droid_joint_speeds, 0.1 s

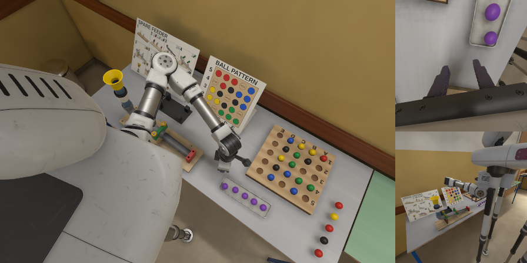R joints -14 98 107 135 96 72 -40, 451 -259 849, 0 0 -100, -99 -16 0, 46. Torso joints 668. Base. Camera 129 -273 1770, 42 18 -89, 37 -93 -1

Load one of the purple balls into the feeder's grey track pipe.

[0.00, -0.02, 0.04, -0.01, 0.04, -0.02, 0.00, 0.58, 0.000, 0.000, 0.000, 0.00]
